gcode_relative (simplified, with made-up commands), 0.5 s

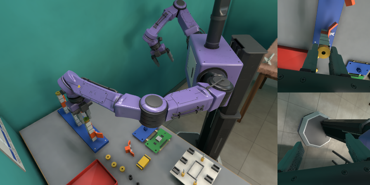R 255 -222 191, -49 -1 -87, -86 16 48, 94. L 638 293 187, 0 0 -100, -61 -80 0, 27. Base. Camera 305 772 758, 11 -76 -64, -99 -10 -6

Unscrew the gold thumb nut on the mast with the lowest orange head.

T2 G91 G1 X0.1 Y0.0 Z0.1 A-0.1 B0.0 C59.3 S0.2
